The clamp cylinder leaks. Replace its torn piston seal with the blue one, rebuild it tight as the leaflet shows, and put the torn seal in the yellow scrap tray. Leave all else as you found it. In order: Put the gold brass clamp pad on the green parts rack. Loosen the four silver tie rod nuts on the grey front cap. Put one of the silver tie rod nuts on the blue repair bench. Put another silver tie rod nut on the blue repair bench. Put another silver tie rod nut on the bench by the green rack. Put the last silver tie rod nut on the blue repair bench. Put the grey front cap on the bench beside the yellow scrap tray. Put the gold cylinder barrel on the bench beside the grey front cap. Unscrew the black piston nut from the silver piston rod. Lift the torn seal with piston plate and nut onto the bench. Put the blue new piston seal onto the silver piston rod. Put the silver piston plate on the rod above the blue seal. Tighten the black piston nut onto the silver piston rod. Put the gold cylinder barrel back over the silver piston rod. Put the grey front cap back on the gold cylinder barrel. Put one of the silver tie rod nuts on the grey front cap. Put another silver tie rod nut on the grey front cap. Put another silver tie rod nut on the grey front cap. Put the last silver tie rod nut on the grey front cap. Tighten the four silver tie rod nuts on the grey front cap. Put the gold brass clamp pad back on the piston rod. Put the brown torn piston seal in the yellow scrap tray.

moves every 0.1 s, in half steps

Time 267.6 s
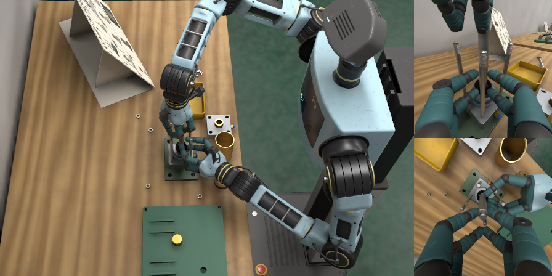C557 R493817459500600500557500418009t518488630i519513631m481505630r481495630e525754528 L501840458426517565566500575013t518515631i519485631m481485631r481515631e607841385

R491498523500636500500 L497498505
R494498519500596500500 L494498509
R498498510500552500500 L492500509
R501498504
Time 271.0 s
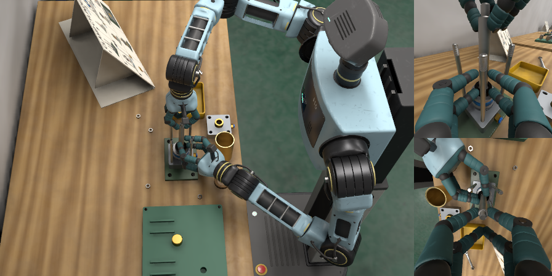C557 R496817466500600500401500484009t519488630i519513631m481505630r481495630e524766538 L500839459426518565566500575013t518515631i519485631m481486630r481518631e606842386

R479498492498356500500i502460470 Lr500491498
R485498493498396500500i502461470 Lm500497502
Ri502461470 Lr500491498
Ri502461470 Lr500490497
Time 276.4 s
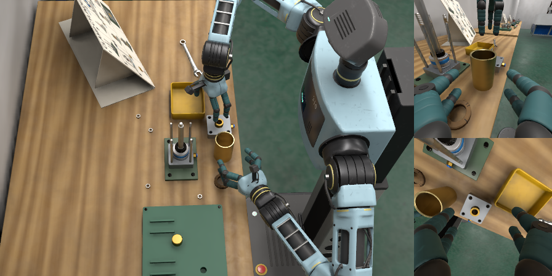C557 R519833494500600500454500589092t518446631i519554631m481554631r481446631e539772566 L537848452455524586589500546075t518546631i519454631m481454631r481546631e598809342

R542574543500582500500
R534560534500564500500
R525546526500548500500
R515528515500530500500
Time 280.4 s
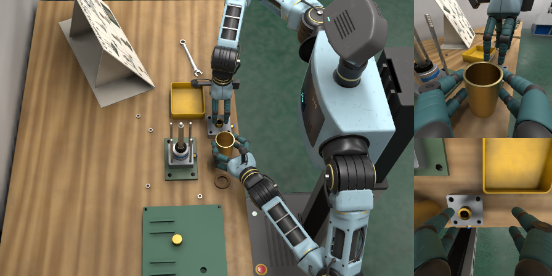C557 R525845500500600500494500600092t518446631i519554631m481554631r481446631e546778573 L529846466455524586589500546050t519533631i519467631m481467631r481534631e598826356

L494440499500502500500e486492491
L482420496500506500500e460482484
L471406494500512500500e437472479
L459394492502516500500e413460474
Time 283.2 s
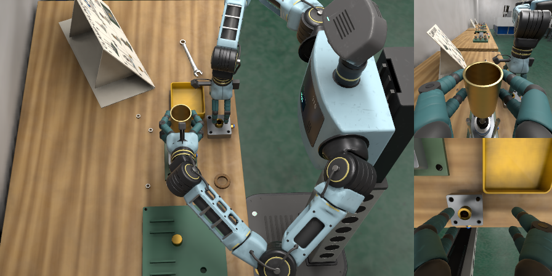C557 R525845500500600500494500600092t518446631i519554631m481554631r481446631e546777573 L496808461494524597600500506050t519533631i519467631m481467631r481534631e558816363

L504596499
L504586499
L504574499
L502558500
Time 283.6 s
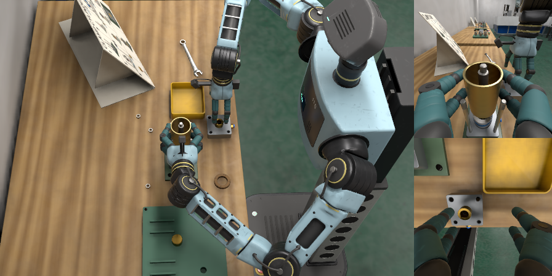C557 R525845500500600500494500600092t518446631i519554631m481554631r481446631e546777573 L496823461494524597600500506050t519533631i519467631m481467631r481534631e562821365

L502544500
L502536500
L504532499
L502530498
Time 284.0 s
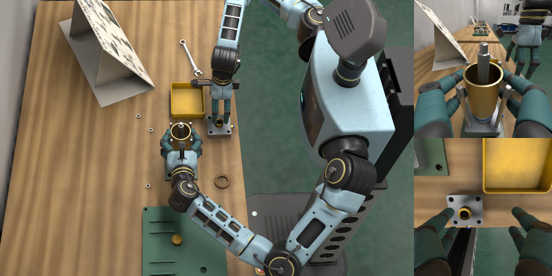C557 R525845500500600500494500600092t518446631i519554631m481554631r481446631e546777573 L496830461494524597600500506050t519533631i519467631m481467631r481534631e564823366

L502528498
L502528500
L504526501
L504522501
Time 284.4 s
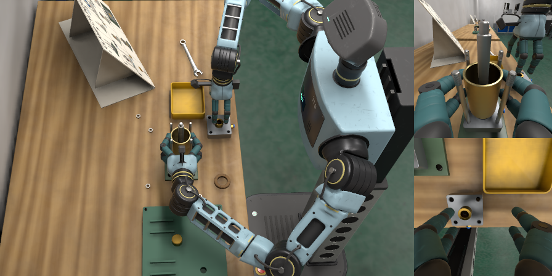C557 R525845500500600500494500600092t518446631i519554631m481554631r481446631e546777573 L496836461494524597600500506050t519533631i519467631m481466631r481533631e565825367

L504520501
L502518500
L502514502
L502508502
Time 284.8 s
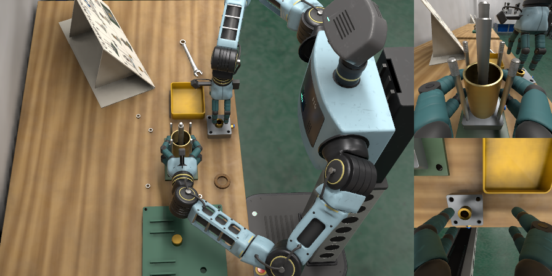C557 R525845500500600500494500600092t518446631i519554631m481554631r481446631e546777573 L496839461494524597600500506050t519533631i519467631m481467631r481533631e565826368

hold
hold
L502498500
hold
hold
hold
L502498500500500500500
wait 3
R502500498 Lt500485497i500525493m500524493r500476494
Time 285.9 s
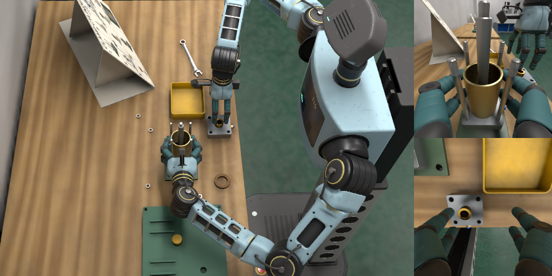C557 R525845500500600500494500600092t518446631i519554631m481554631r481446631e546777573 L496839461494525597600500506050t519533631i519467631m481467631r481533631e565826368

R502504488 L502500500t500493499i500512498m500512498r500488498
R503514476 L502502500t500501500i500499500m500499500r500501500
R505528458 Lt500502500i500498500m500498500r500502500
R505542446500498500500 L502502500t500504500i500496500m500496500r500504500
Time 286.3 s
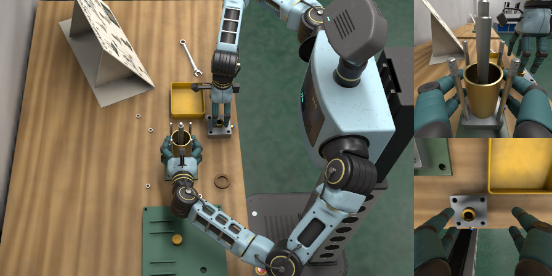C557 R525847497500600500494500600092t518446631i519554631m481554631r481446631e543778570 L496839461494524597600500506054t519535631i519465631m481465631r481535631e565826368

R504554452 Lt500511500i500489500m500489500r500511500
R502558470 L502500498t500512500i500489500m500488500r500512500
R505548487 L502498488t500508500i500492500m500492500r500508500
R505534497 L505498476t500502500i500497500m500497500r500503500
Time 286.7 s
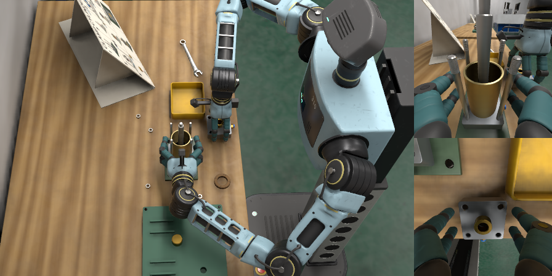C557 R525856491500600500493500600092t518446631i519554631m481554631r481446631e537783564 L496839460494524597600500506075t519546631i519455631m481454631r481546631e566826368

L506498452
R502508500 L506500432
L505500426
L505500434
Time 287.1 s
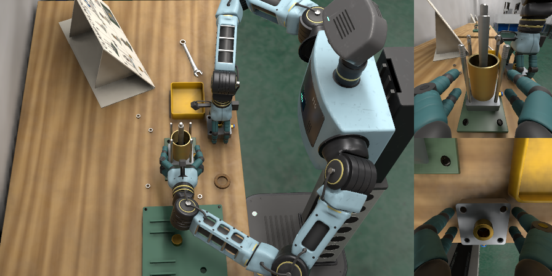C557 R526858490500600500493500600092t518446631i519554631m481554631r481446631e537784564 L497840450494524597600500506076t519546631i519454631m481454631r481546631e569824363

L505498458
hold
hold
hold
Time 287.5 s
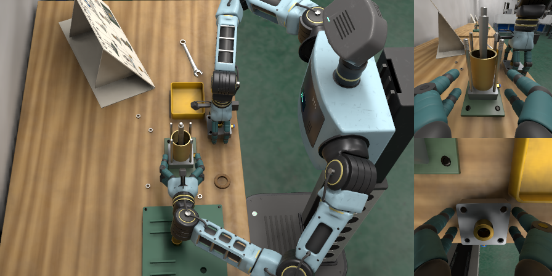C557 R526858490500600500493500600092t518446631i519554631m481554631r481446631e537784564 L497839445494524597600500506076t518546631i519454631m481454631r481546631e571823361

Rt501505500i500495500m500495500r500505500 L502484492
Rt501511500i500488500m500489500r500511500 L501472486496500499500
Rt500511500m500489500r500511500 L490472480478496498500
Rt500511500i500489500m500489500r500511500 L478488479456492497500
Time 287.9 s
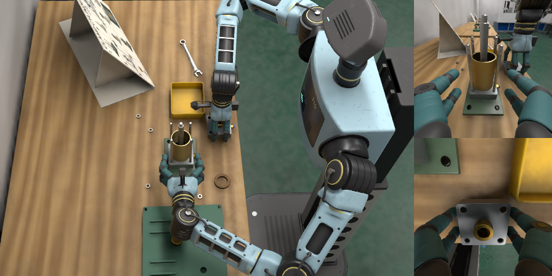C557 R526858490500600500493500600075t519455631i519546631m481546631r481454631e537784564 L497836443494528596600500507076t518546631i519454631m481454631r481546631e570821359

Rt500501500i500497500m500497500r500503500 L465502481436486495500
Rt500513500i500478499m500479499r500520499 L457514481424482493500
Rt500525496i500460492m500461492r500537492 L453518482417480489500
Rt500531494i500452487m500452487r500546487 L449522481415480487500
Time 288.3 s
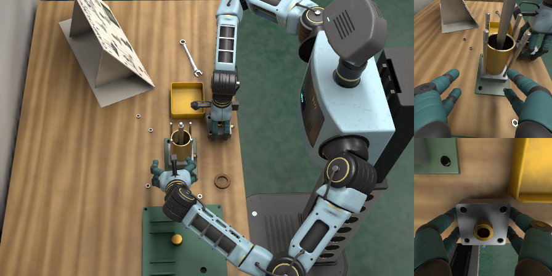C557 R526858491500600500493500600070t519458631i519544631m481544631r481457631e537784564 L490839440489563577599499515076t519546631i519454631m481454631r481546631e561811356

L449522481414480482500
Rt500530494i500453486 L449522481416480481500
L452520484420482482500
R502496500 L456520487426484481500
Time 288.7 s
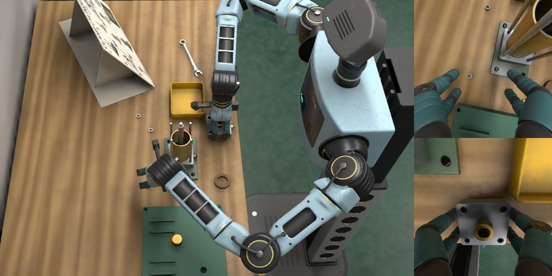C557 R526858490500600500493500600069t519458631i519544631m481543631r481458631e537784564 L481844436491592537596499527076t519546631i519454631m481454631r481546631e545802367

R502488500 L466516489438486483500
R502476500 L473514492450488486500
R502456498 L483508494465492491500
R501438496 L491504496477496493500
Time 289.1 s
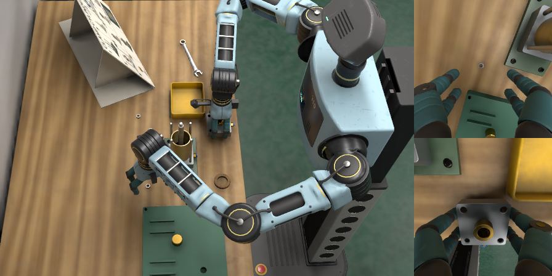C557 R525855491500600500493500600069t519458631i519544631m481543631r481458631e537783564 L475847433498600506594500534076t519546631i519454631m481454631r481546631e535796381

R494414489 L498502498487498495500
R485398483e488452489
R480384478
R477378475
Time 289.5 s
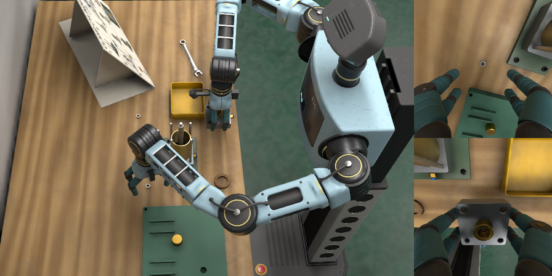C557 R523840489500600500493500600069t519458631i519544631m481543631r481458631e536776563 L474847433501600500594500535076t519546631i519454631m481454631r481546631e534795384

R477374473
R475374470
R470378465
R463386460
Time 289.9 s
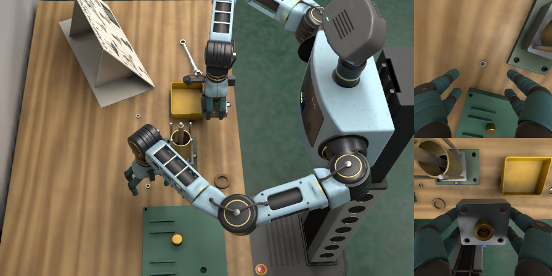C557 R519819484500600500493500600069t519458631i519544631m481543631r481458631e534767559 L474847433500600500594500535076t519546631i519454631m481454631r481546631e534795384

R447410442
R433436429500502500500
R426464422
R429480426
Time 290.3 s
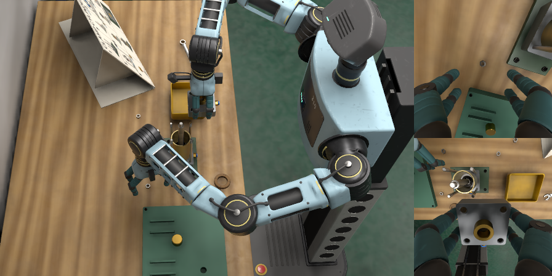C557 R508807473501600500494500600069t519458631i519543631m481543631r481458631e528762546 L474847433500600500594500535076t518546631i519454631m481454631r481546631e534795384

R440490437
R449494449e484492440
R463496460e490490451
R473498472e493494464
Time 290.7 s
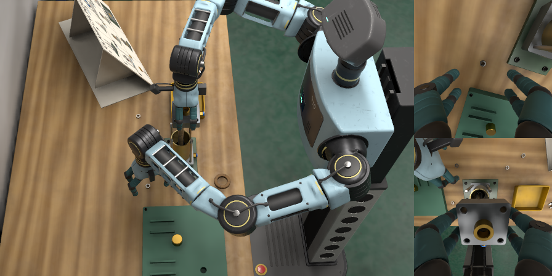C557 R498805464501600500494500600069t519458631i519544631m481543631r481458631e524761535 L474847433500600500594500535076t519546631i519454631m481454631r481546631e534795384

R485498485
hold
hold
R504498501
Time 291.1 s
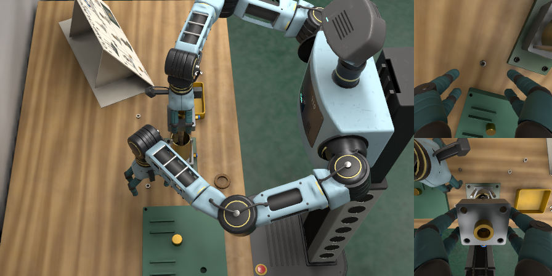C557 R496806462501600500494500600069t519458631i519544631m481543631r481458631e524760533 L474848433501600500594500535076t519546631i519454631m481454631r481546631e534795384

hold
hold
R502502498
R502508498
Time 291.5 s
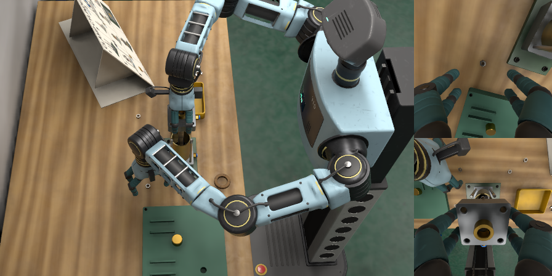C557 R496806462500600500494500600069t519458631i519544631m481543631r481458631e524760533 L474847433501600500594500535076t518546631i519454631m481454631r481546631e534795384

R502514498
R502518500
R502520500
R502522500
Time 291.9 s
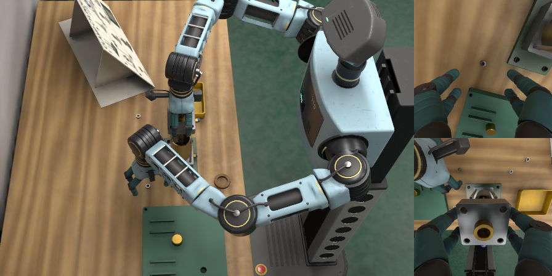C557 R496809461500600500494500600069t519458631i519544631m481543631r481458631e523762533 L474847433501600500594500535076t518546631i519454631m481454631r481546631e534795384

R504522501
R504522501
R504524501
R502524500
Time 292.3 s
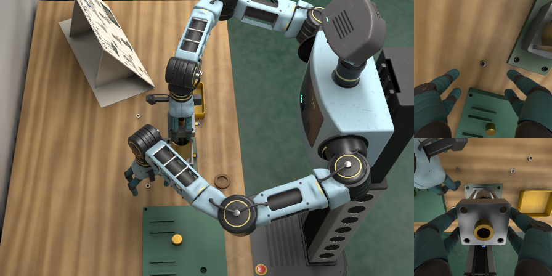C557 R496814461500600500494500600069t519458631i519544631m481543631r481458631e523764533 L474847433501600500594500535076t518546631i519454631m481454631r481546631e534795384

R502524500
R502524500
R504522501
R504520501
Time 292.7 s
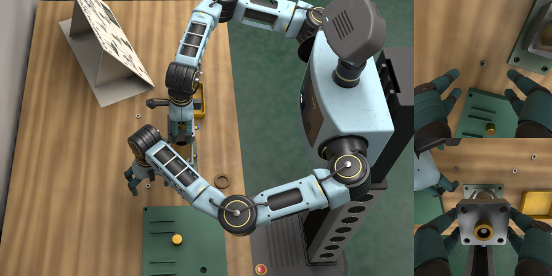C557 R496818461500600500494500600069t519458631i519544631m481543631r481458631e523766533 L474847433501600500594500535076t519546631i519454631m481454631r481546631e534795384

R504516501
R502516500
R502518500
R502522500
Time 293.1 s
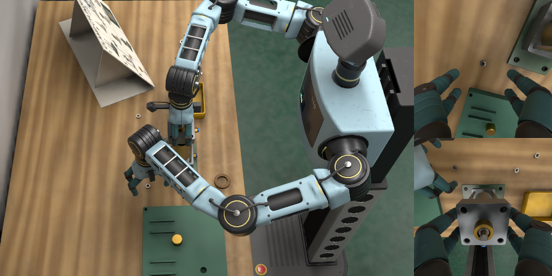C557 R496821461500600500494500600069t519458631i519544631m481543631r481458631e523768533 L474847433501600500594500535076t518546631i519454631m481454631r481546631e534795384

R504522501
R504520501
R504516501
R502514500
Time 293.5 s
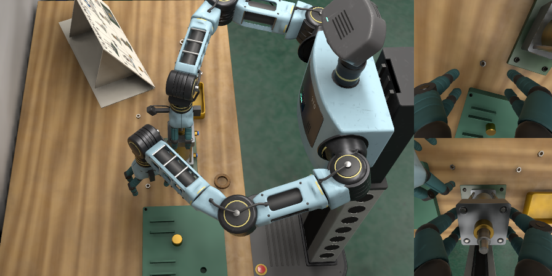C557 R496826461500600500494500600069t519458631i519544631m481543631r481458631e522769534 L474847433501600500594500535076t519546631i519454631m481454631r481546631e534795384

R502512500
R502508500
hold
R504500501
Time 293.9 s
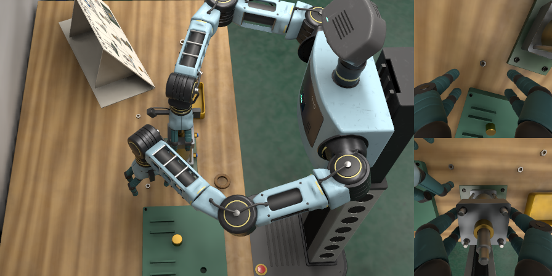C557 R496828461500600500494500600069t519458631i519544631m481543631r481458631e522770534 L474847433501600500594500535076t518546631i519454631m481454631r481546631e534795384

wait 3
Lt500503500i500497500m500497500r500503500
Lt500509501i500490501m500491501r500509501
Lt500515501i500484501m500484501r500516501
Lt500516500i500483500m500484500r500516500
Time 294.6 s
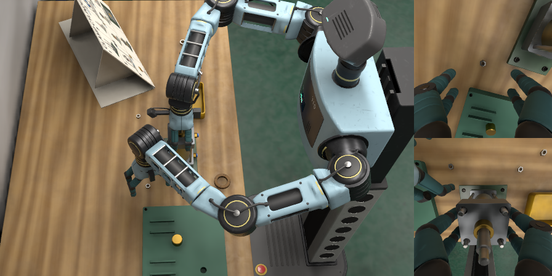C557 R496828461500600500494500600069t519458631i519544631m481543631r481458631e522770534 L474847433501600500594500535094t518555632i519445632m481445632r481555632e534795384

Li500489499m500489499r500511499
Lt500505499
Lm500498499
hold
R502500500t500523497i500463493m500463493r500535493 L502500500t500494500i500505500m500505500r500494500
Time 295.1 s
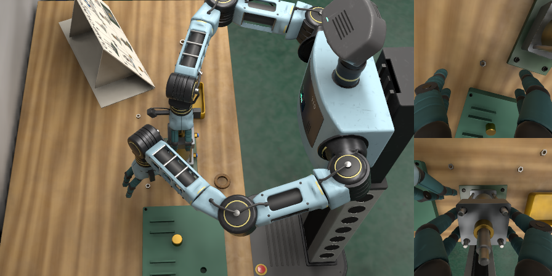C557 R496828461500600500494500600069t519458631i519544631m481543631r481458631e522770534 L474847433501600500594500535112t518566631i519435631m481435631r481565631e534795384

Rt500508500i500487500m500487500r500512500 L502514500t500488500i500511500m500512500r500488500
Rt500499500i500501500m500501500r500499500 L502530500t500489500i500511500r500488500
Rt500497500i500503500m500503500r500497500 L504542499t500489499i500510499m500510499r500489499
Rt500495500i500505500m500505500r500495500 L504546499t500489499i500510499m500510499r500489499
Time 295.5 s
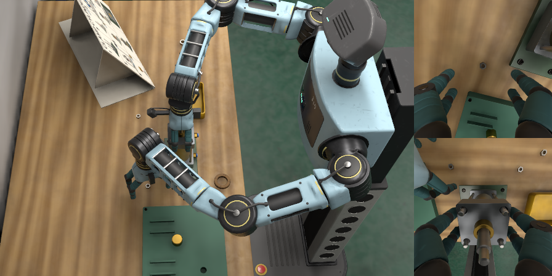C557 R496828461500600500494500600075t519455631i519547631m481546631r481455631e522770533 L474853433501600500594499535087t518551631i519448631m481448631r481551631e534796385

Rt500488500i500511500m500511500r500489500 L504546501t500489495i500510498m500511497r500489494
R502496500t500490500i500509500m500509500r500491500 L502544500t500487487i500512491m500512490r500487488
R504482501t500495500i500504500m500504500 L502540500t500484483i500514486m500516485r500483483
R502464500 L502532500t500487486i500516483m500515484r500486485
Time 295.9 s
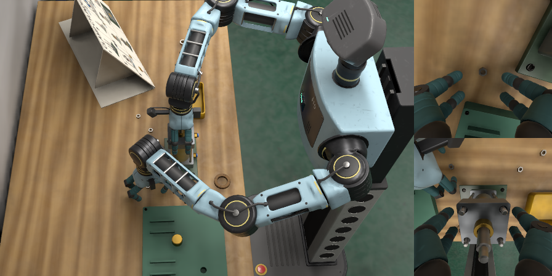C557 R496828461500600500494500600093t519445631i519555632m481555632r481447632e522770534 L474859433501600500594499535057t519535619i519461624m481462623r481536621e535799386

R502438502 Lt500490490i500512486m500512487r500490489
R496416507500498500500 L504508499t500491494i500509490m500509491r500492493
R482404527500490500500 Lt500492497i500508494m500508495r500492496
R463404552500482500500 Lt500496499i500508497m500508497r500497498
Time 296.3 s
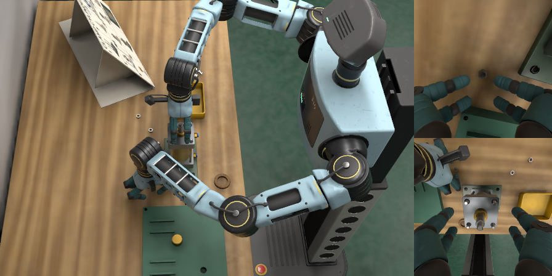C557 R494813464500600499491501600093t519446631i519554632m481554632r481446632e523765534 L475862433501600500594500535029t519521609i519476609m481477610r481523609e535800386

R446416575500476500500 L502498500t500497500i500504499m500503499r500495499
R436434591502472500500 Lt500499500i500501499m500501499r500498499
R428458600502468500500 Lt500496498i500505497m500505497r500494497
R426482601502466500500 Lt500499499i500503499m500503499r500498499
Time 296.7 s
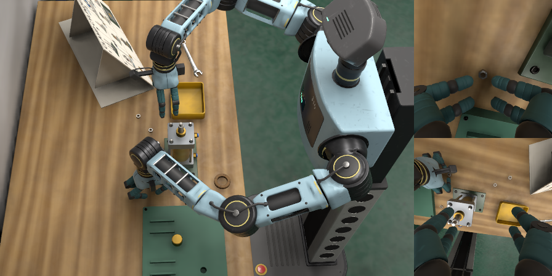C557 R483803479500600499474501597093t519446631i519554632m481554632r481446631e525762541 L474862433500600500594500535021t519518608i519481608m481481608r481518608e535800386

R429520596502468500500 Lt500497499i500506498m500506498r500495498
R437556587502472500500 Lt500502502i500500502m500499502r500501502
R451590570502478500500
R462612554500482502500 Lt500502501
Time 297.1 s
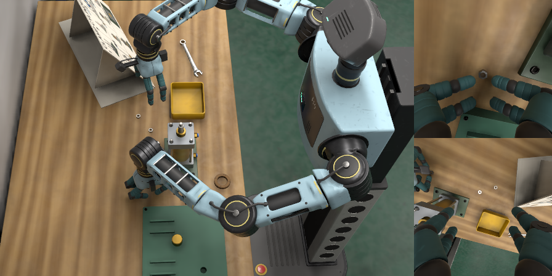C557 R472812493501600500459501591093t519446631i519554632m481554632r481446631e527766546 L474862433500600500594500535021t519519609i519482609m481482609r481518609e535800386

R471624541500486502500
R477628534500488502500 Li500499500
R479620530502490502500e498542502
R482610529502490502500
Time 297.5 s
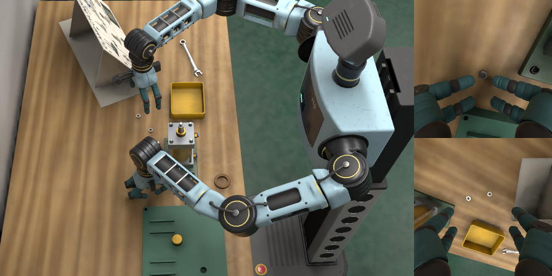C557 R468833499501600500453501588093t519446631i519554632m481554632r481446631e527774548 L474862433500600500594500535022t519519609i519481609m481481609r481519609e535800386

R485592523502492502500
R488576520500494502500
R491554513500496502500
R496534507500496502500
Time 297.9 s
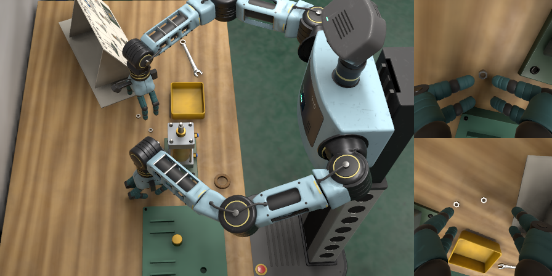C557 R465845503501600500449500586093t519446631i519554632m481554632r481446631e527779548 L474862433500600500594500535022t519519609i519481609m481481609r481519609e535800386

R499518504
hold
hold
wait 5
L503498496
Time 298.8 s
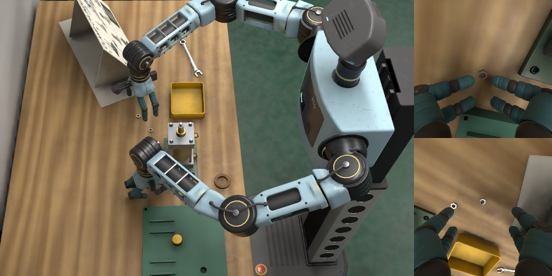C557 R465847503500600500449500586093t519446631i519554632m481554632r481446631e527780548 L474862433501600500594500535022t519519609i519481609m481481609r481519609e535800386

hold
hold
hold
hold
L502510500500498502500t500495500i500505500m500505500r500495500
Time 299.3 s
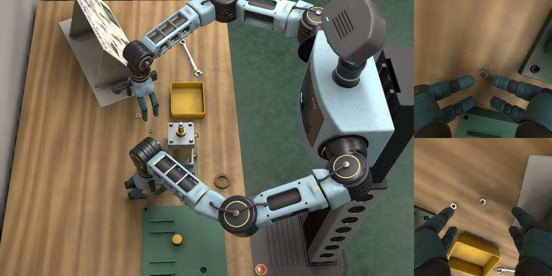C557 R465847503500600500449500586093t519446631i519554632m481554632r481446631e527780548 L474862432501600500594500535022t519519609i519481609m481481609r481519609e535800386

L502520500
L504520501t500495500i500505500m500505500r500495500
L502512500t500495500i500505500m500505500r500495500
Lt500495500i500505500m500505500r500495500
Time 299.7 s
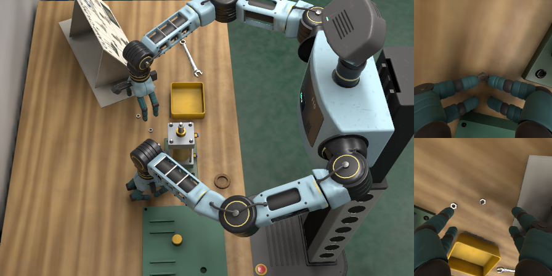C557 R465847503500600500449500586093t519446631i519554632m481554632r481446631e527780548 L474865433500600500593500536010t519513609i519487609m481487609r481513609e535801386

Lt500495500i500505500m500505500r500495500
L502498498t500501500i500499500m500505500r500495500
Lm500505500r500495500
Lt500499499i500501499m500501500r500499500
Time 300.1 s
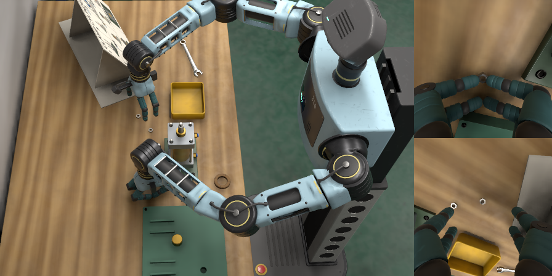C557 R465847503500600500449500586093t519446631i519554632m481554632r481446631e527780547 L474865433500600500593500536009t519512610i519487610m481492609r481507609e535801387

R502498498 Lt500496498i500505498m500501498r500499498
Lt500495498i500506497m500502497r500498497
hold
Li500504498
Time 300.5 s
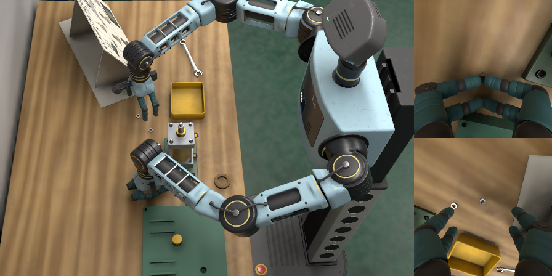C557 R465847503500600500449500586093t519446631i519554632m481554632r481446631e527780547 L474865433500600500593500536003t519509608i519490608m481493608r481507608e535801386

Lm500503498r500497498
Li500505498
hold
Lt500496498i500506497m500504497r500496497
hold
Rt500498500i500502500m500502500r500498500
Rt500495500i500506500m500506500r500494500
Rt500491500i500509500m500509500r500491500
Rt500491500i500510500m500510500r500490500
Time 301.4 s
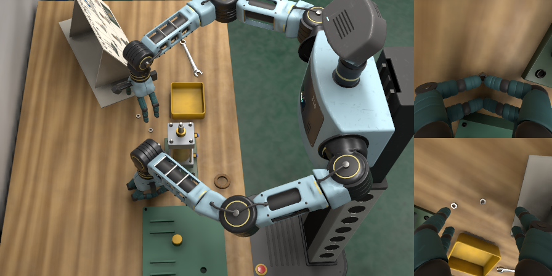C557 R465847503500600500449500586107t519438631i519561632m481561632r481439632e527780547 L474864433500600500593500536003t519509608i519490608m481494607r481506607e535801386

hold
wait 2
Lm500503497r500497497
R502502498t500506500i500494500m500494500r500506500 L502500498
R502514498t500512500i500488500m500488500r500512500 L502488498
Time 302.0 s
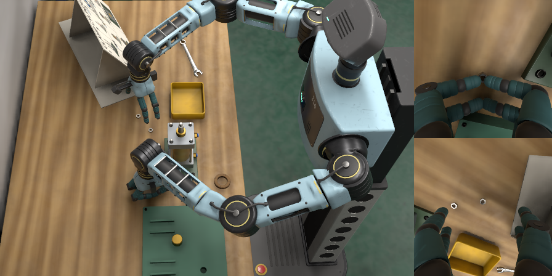C557 R465847503500600500449500586109t519438632i519563632m481563632r481437632e527780547 L474864433500600500593500536003t519509608i519490609m481494607r481506607e535801386

R502530498i500489499m500489499 L504472501
R502542500t500510499i500491499m500491499r500510499 L507444506500502500500
R504548499t500511499i500490499m500490499r500510499 L514420511500504498500
R504548499t500511495i500489498m500489498r500511499 L523394519500508498500
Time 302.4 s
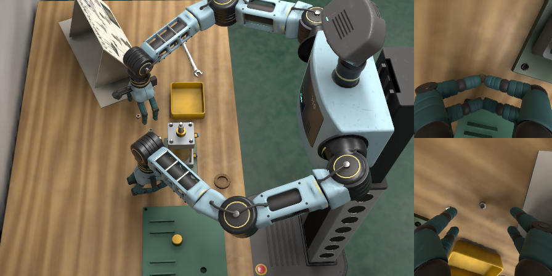C557 R465854503500600500449500586081t519453631i519550631m481550631r481450631e527783546 L475855434500600500594500534003t519509608i519489609m481494607r481506607e535798385

R504546499t500513487i500488492m500488492r500511492 L529376526500510500500e489464496
R504540501t500517483i500486486m500486486r500513486 L537366536500512500500
R502532500t500514486i500484483m500484483r500516483 L545368542500514498500
Rt500510490i500487486m500487486r500513486 L549378549500516498500i500507495m500504498r500496498e483438511
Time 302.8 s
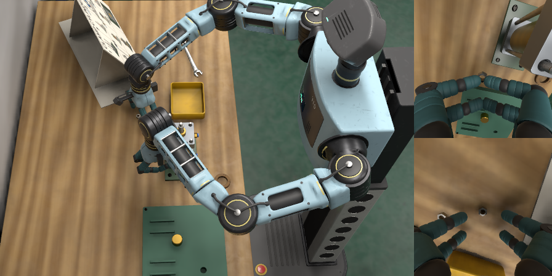C557 R465861503500600500449500586044t519472613i519532617m481532617r481468617e526786545 L481833440499600500596501528003t519509608i519489609m481494607r481506607e533792383

R502508498t500508495i500491490m500491490r500510490 L551394551500518498500e483424511
Rt500508497i500492494m500492494r500509494 L551424549498518498500e487436514
Rt500502499i500492497m500492497r500508497 L548456545500516498500
Rt500503500i500497499m500497499r500502499 L534490532500510498500
